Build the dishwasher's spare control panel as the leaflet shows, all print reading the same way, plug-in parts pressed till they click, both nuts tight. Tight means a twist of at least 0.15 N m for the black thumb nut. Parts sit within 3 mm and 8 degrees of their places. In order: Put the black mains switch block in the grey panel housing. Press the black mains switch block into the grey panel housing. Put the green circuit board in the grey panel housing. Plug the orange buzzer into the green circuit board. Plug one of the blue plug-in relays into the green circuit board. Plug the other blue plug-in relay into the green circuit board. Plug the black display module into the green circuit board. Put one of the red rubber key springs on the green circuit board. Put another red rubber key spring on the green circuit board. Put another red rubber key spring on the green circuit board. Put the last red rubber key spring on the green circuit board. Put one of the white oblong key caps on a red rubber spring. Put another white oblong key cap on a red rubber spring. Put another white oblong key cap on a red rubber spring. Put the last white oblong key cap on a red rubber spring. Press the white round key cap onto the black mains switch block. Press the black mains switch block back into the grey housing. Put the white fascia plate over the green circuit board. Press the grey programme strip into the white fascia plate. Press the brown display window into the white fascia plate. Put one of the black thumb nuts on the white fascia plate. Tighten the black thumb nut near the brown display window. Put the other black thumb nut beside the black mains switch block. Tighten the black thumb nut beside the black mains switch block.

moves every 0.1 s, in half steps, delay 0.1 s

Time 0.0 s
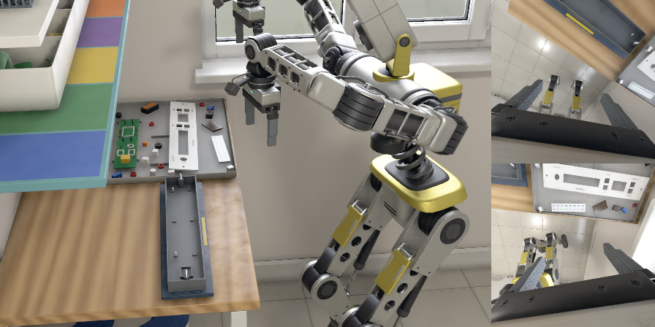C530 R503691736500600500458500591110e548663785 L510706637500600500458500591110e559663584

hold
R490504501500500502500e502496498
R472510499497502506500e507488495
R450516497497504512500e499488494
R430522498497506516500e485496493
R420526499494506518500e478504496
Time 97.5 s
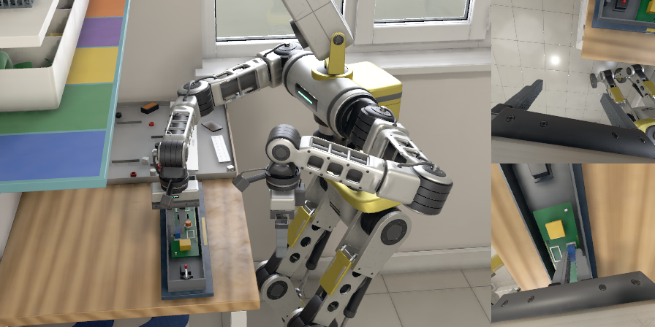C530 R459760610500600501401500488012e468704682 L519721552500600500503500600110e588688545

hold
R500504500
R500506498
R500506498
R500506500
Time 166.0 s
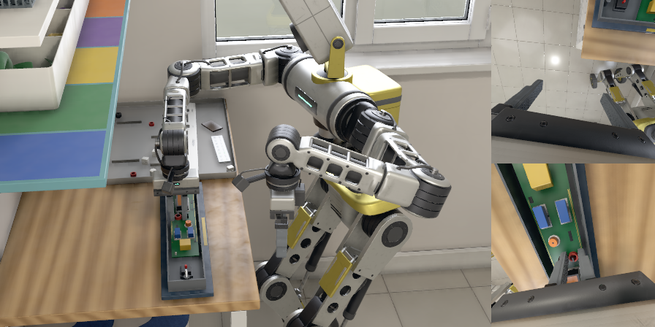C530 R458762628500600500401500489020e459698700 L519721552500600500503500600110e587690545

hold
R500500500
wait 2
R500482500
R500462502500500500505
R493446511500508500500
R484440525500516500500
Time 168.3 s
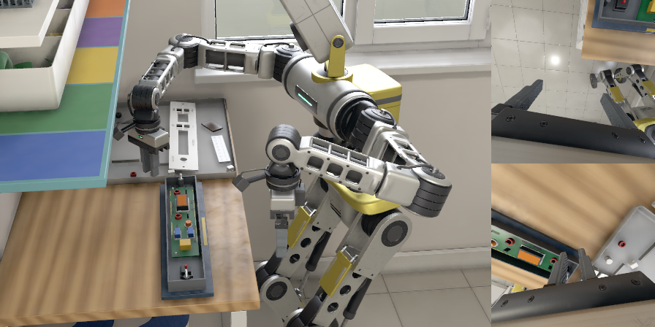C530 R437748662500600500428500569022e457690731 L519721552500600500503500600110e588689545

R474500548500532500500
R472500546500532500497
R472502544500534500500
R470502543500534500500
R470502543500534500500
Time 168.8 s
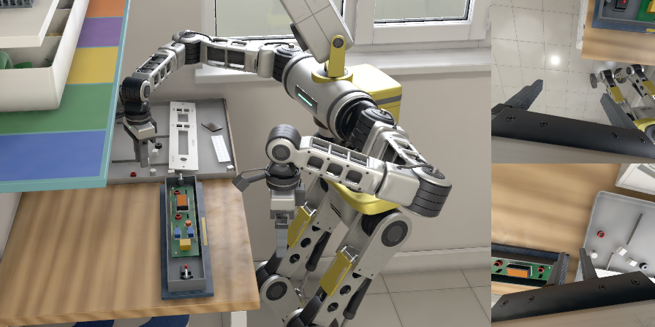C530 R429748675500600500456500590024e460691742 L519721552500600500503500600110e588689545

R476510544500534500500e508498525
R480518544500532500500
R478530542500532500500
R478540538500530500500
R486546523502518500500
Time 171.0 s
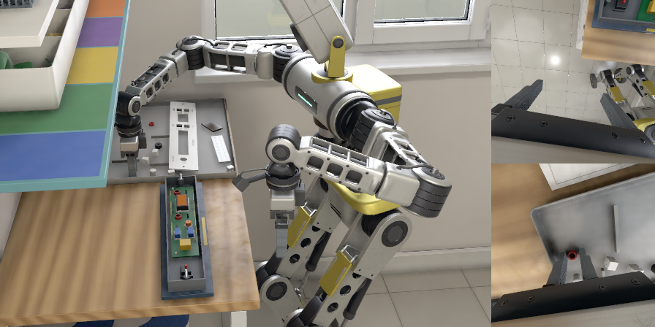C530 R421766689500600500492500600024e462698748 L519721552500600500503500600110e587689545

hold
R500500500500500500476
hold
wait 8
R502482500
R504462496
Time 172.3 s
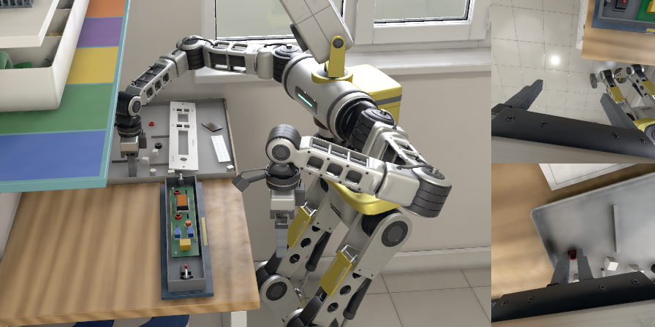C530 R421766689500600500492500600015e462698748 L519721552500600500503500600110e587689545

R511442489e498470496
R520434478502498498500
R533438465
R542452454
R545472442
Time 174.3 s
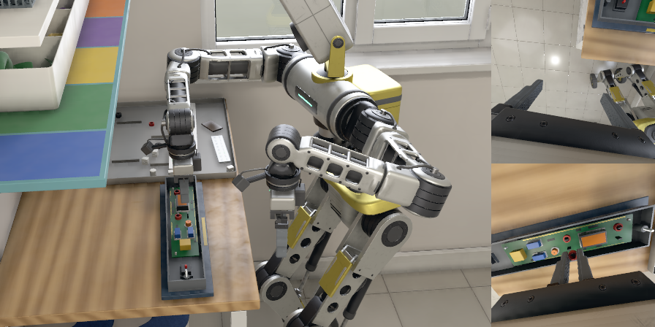C530 R464751629501600501488499599015e459691700 L519721552500600500503500600110e587689545

R500526500
hold
R500500500
hold
hold
hold
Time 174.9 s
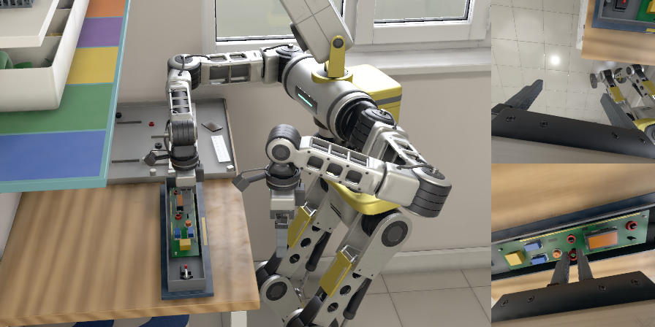C530 R464756629501600500488500599015e459693700 L519721552500600500503500600110e587689545

hold
R500504500498500502500
R500508502
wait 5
R500502500
hold
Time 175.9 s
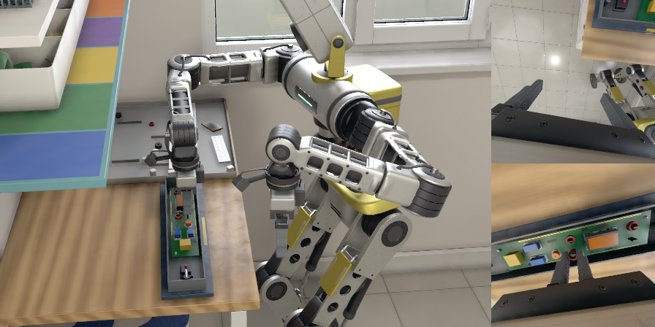C530 R464757629500600500488500599015e459694701 L519721552500600500503500600110e587689545

hold
R500502500
R500506500
R500508500
R500508500
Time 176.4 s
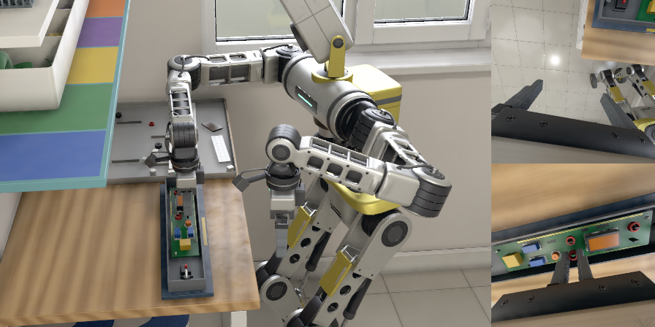C530 R464758629500600500488500599015e459694701 L519721552500600500503500600110e587689545

R500508500
R502510500
R502510500
R500508500
R500506500
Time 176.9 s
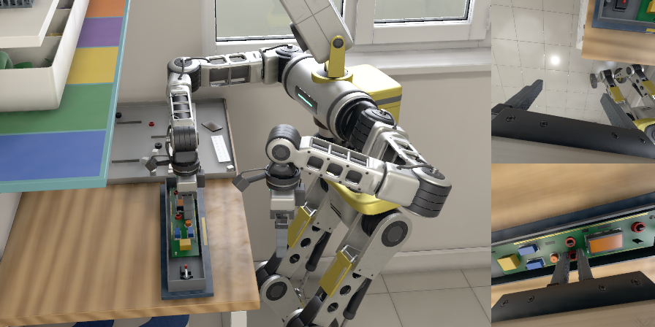C530 R464760629500600500488500599015e459696701 L519721552500600500503500600110e587689545

R500504500
hold
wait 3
R500502500
hold
R498502500
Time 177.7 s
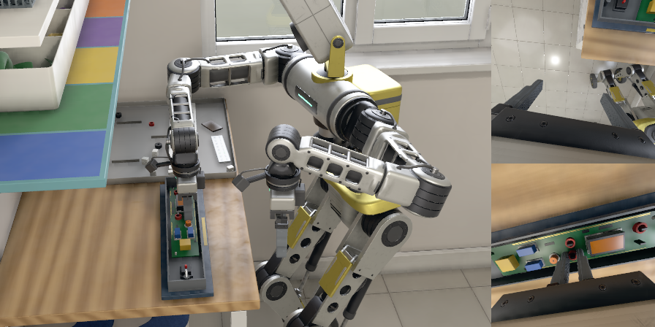C530 R464761629500600500488500599015e459696701 L519721552500600500503500600110e587689545

hold
hold
hold
R500500500500500500514
R500498500500500500506
hold
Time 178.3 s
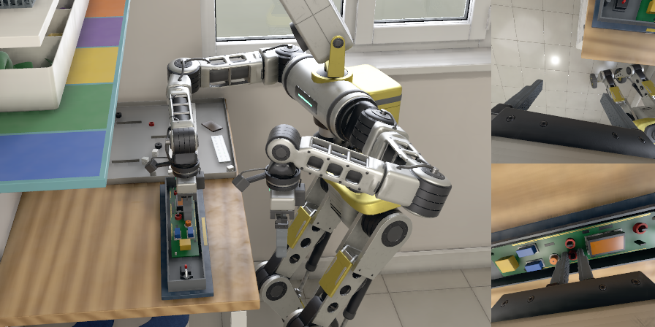C530 R464761629500600500488500599028e459696701 L519721552500600500503500600110e587689545

hold
hold
R500482500
R500462504e499472506
R492448519
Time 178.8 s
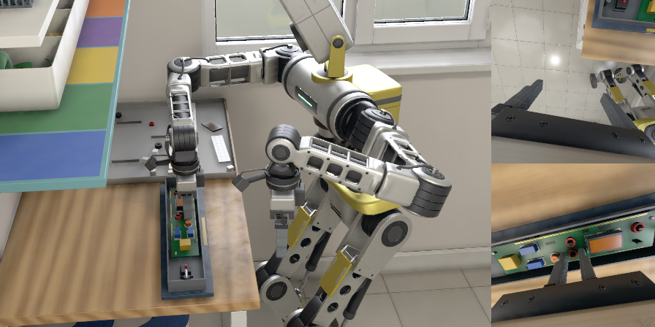C530 R464757629500600499488501599021e459693701 L519721552500600500503500600110e587690545

R485444535502500500504
R479456552
R474474566500500498497
R471486576
R471494580
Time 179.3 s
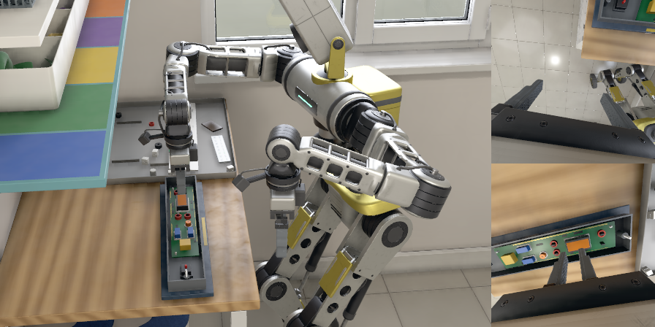C530 R458747645500600500488500599022e457689717 L519721552500600500503500600110e587690545

R469498579e501494578
R467500577
R467500579502502500500
R467502581
R468500581
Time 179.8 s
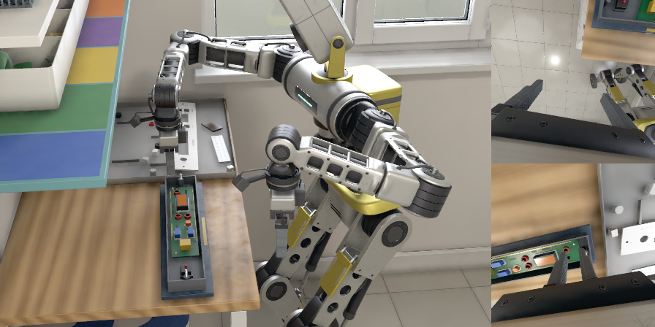C530 R450747664500600500489500599022e458689734 L519721552500600500503500600110e587689545

R470500582500500500504
R471498580e524498568
R469496579500502500497
R471496580
R475500580
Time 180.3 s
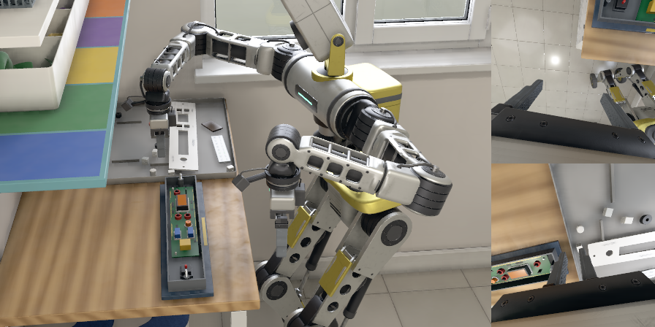C530 R441746689500600499490501599023e466690757 L520721552501600500503500600110e588689545

R473500580
R472502582
R476506584
R482508587
R482506587502502500500
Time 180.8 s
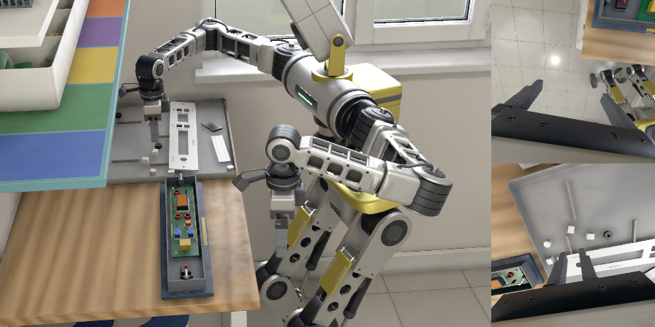C530 R436747709500600499490501599023e474692768 L519721552500600500503500600110e588689545

R482504585
R482504583
R482504583
R482504585
R484504585
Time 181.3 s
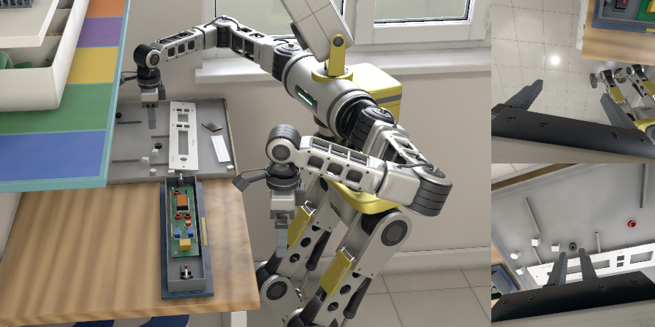C530 R430749734500600500490500600023e486694780 L519721552500600500503500600110e588689545

R484504585500502500500
R486504583
R486504583
R484506583
R483524577
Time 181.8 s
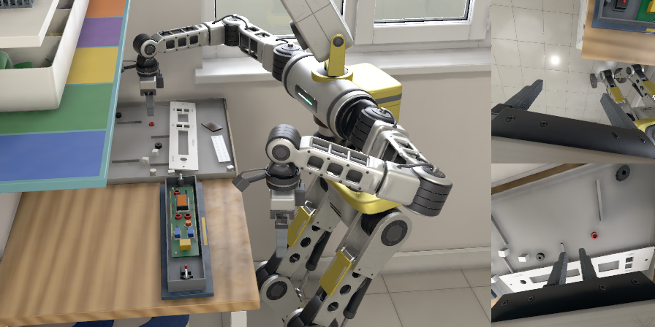C530 R427750758500600500491501600023e493695785 L519721552500600500503500600110e588689545

R486544563
R492550539
R499544516
R502526502
hold
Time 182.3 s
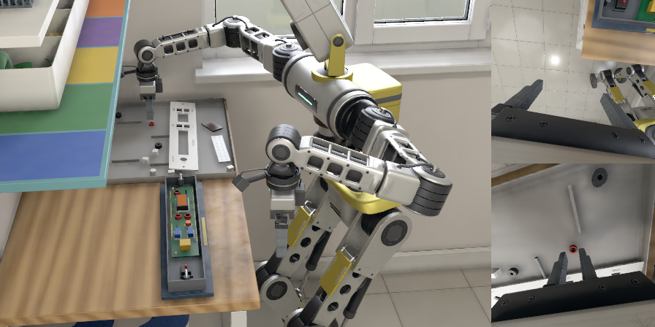C530 R425760767501600500491500600023e494696785 L519721552500600500503500600110e588689545

hold
hold
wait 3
R500506500
R500512500
R500520502
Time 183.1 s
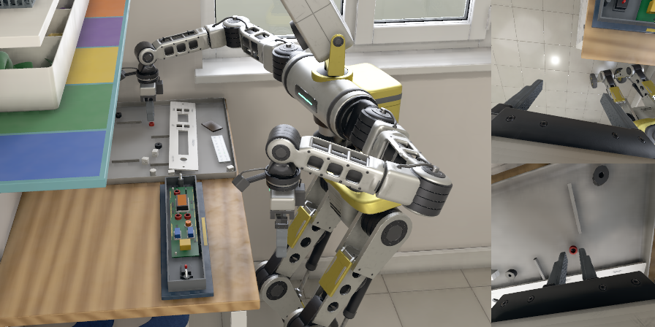C530 R425761767500600500491500600023e494696785 L519721552500600500503500600110e588689545

R500524502
R500520500
R500514500
R500508500
hold
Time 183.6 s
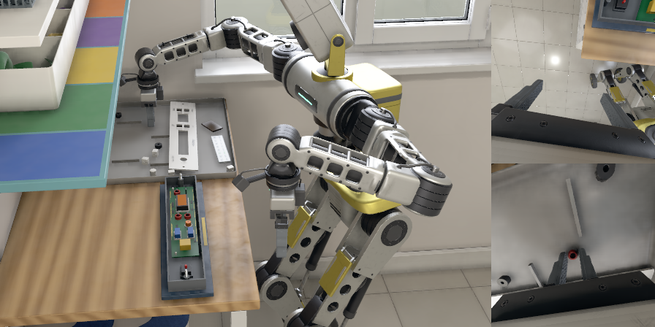C530 R425766767500600500491500600023e493697785 L519721552500600500503500600110e588689545

hold
R500500500500502500477
hold
hold
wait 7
R500482498
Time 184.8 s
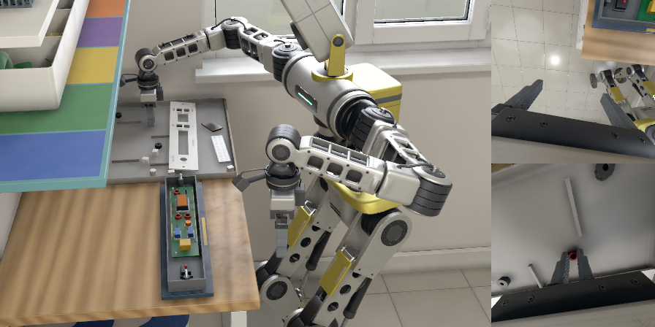C530 R425766767500600500492500600016e493697785 L519721552500600500503500600110e588689545

R501462494
R504442482
R507432468500498500500
R512436451
R518446437
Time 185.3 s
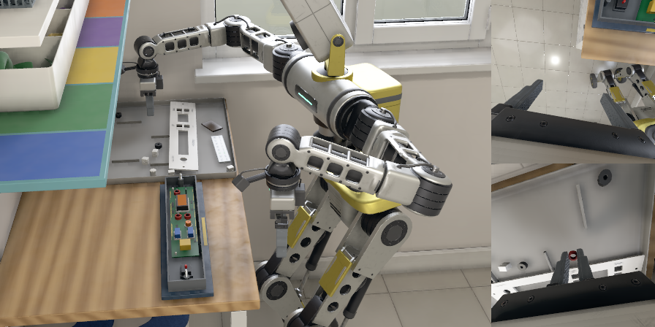C530 R426752760500600500491500600016e494695785 L519721552500600500503500600110e588689545

R523466426
R525486422
R525496420
R526498418
R526498418500498500500
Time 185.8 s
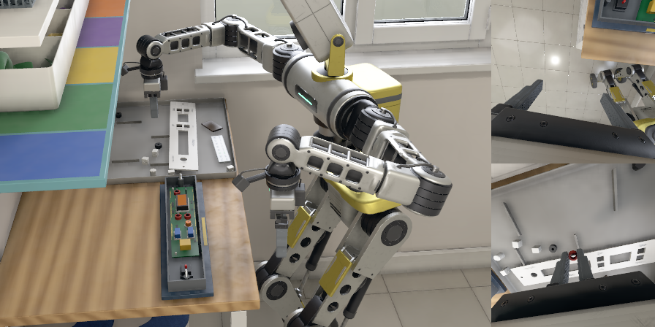C530 R433747739500600500491500600016e490695783 L519721552500600500503500600110e588689545

R525498420
R526500416e466494475 Le500502500
R524500412e461492468
R524498412e457494462
R528500412
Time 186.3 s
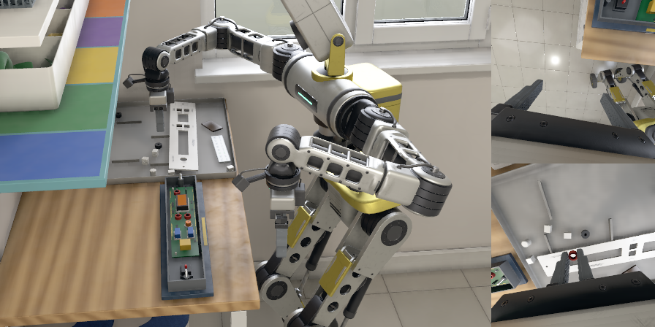C530 R440746716500600501491499600016e480694775 L519721552500600500503500600110e588689545

R526500412498498500500
R522500412
R526500416
R533504421
R535504423500498500500e465494443
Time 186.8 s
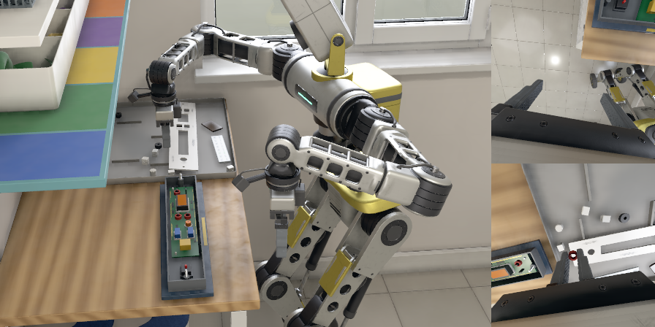C530 R446746695500600500490500599016e470694764 L519721552501600500503500600110e588689545

R531504421e465492439
R530502418
R529504420
R532502419
R533506419498498500500
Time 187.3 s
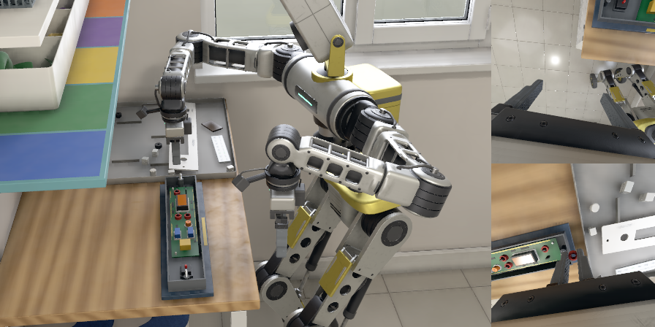C530 R455748673500600501489499599016e461693746 L519721552500600500503500600110e588689545

R529516422
R520528434
R512538461500500500500e494510459
R505540488
R500524500
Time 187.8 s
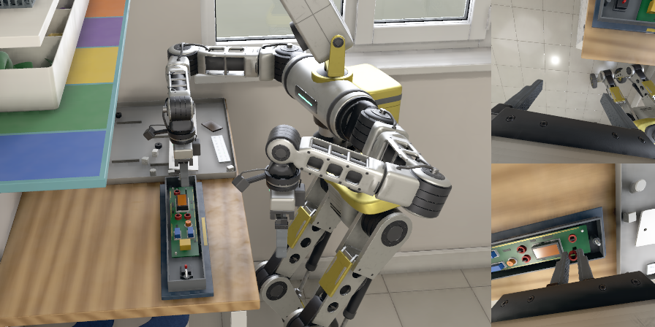C530 R461754657500600501488499599016e457696728 L519722552500600500503500600110e587689545

hold
hold
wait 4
R500502502
R500504504
hold
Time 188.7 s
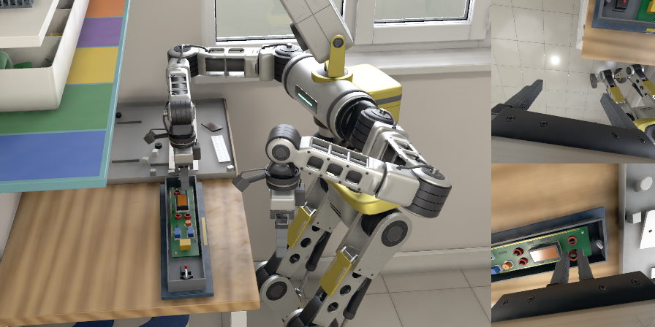C530 R460757657500600500488500599016e457697729 L519721552500600500503500600110e587689545

R500502502498500500500
hold
hold
hold
R502500500
R504500500
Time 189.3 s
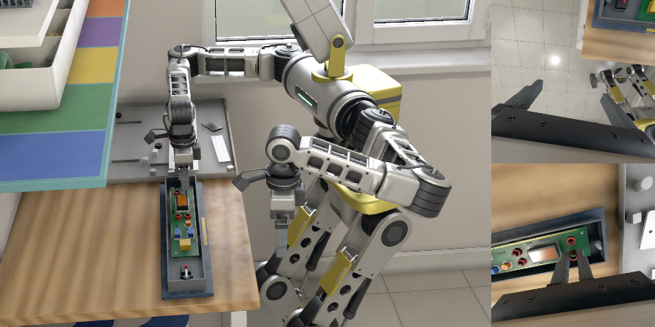C530 R461757657500600499488501599016e457698730 L519721552500600500503500600110e587689545

R504500500
R502502500
hold
R500504500
R500506502
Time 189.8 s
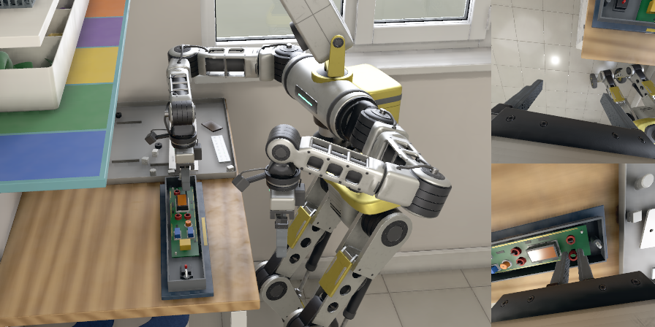C530 R461757657500600499488501599016e457698730 L519721552500600500503500600110e587689545

R500506502
R500506502
R500508500
R500510502
R500512502
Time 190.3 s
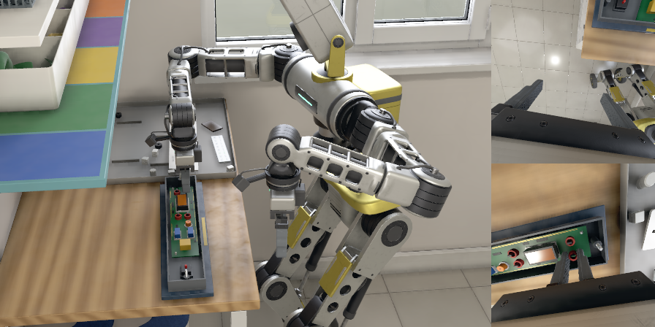C530 R461759658500600499488501599016e457699730 L519721552500600500503500600110e587689545

R502510502
R502508502
R502506502
hold
hold
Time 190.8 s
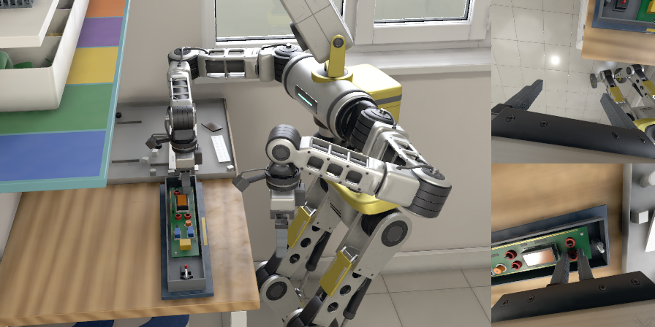C530 R461761658500600499488501599016e457700730 L519721552500600500503500600110e587689545

hold
hold
R502504502
hold
hold
R500504502
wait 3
R500500502502500500515
R500500502502500500505
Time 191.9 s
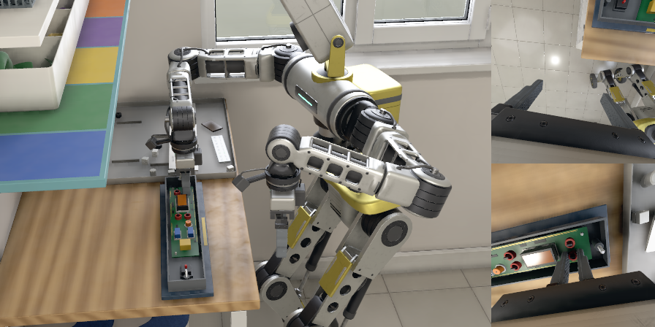C530 R461761658500600499488501599018e457700730 L519721552500600500503500600110e587689545

hold
hold
hold
R500482500
R498462502
R493444509500502500504
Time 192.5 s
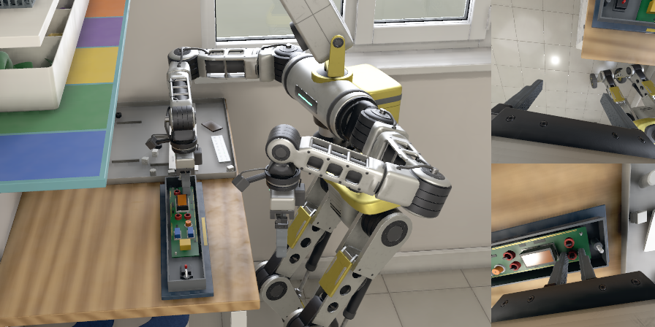C530 R461760658500600500488500599021e457699730 L519721552500600500503500600110e587689545

R486436523
R478456544500506500500
R470484562500508500500
R465498573502510498500e518494570
R463502577502510498500
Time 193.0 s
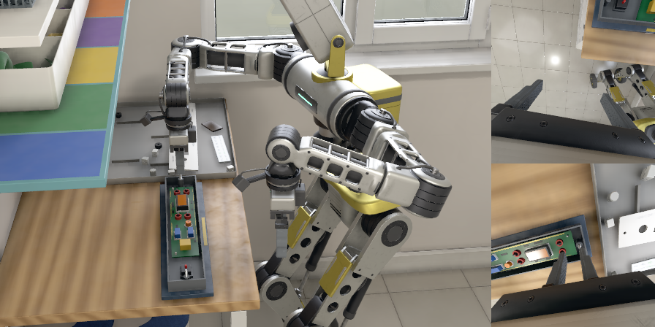C530 R456748667500600499492500600025e459694739 L519721552500600500503500600110e587689545

R463502577500510500503
R465504577500510500500
R465502575500510500500
R465502575502510500497
R463500575502508500500
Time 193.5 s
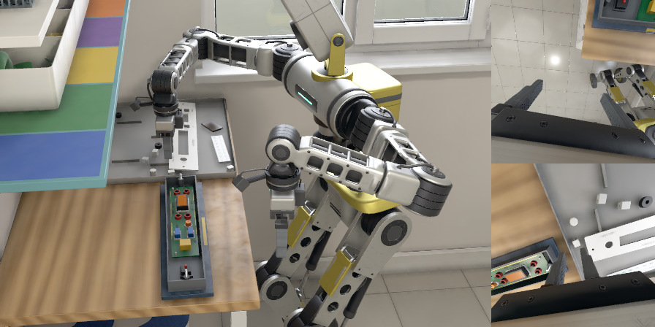C530 R447749688501600500502500600028e466695757 L519721552500600500503500600110e588689545

R461496577500508500500
R463498579500510500500
R465504579500510500500
R467520575502510502500
R472536566502508502500
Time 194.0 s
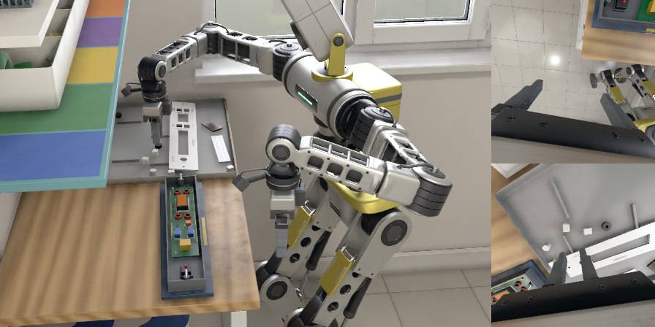C530 R437749709501600500510500599025e475695770 L519721552500600500503500600110e588689545

R484544539500504500500
R497542512500502500500e504502504
R502526500
hold
hold
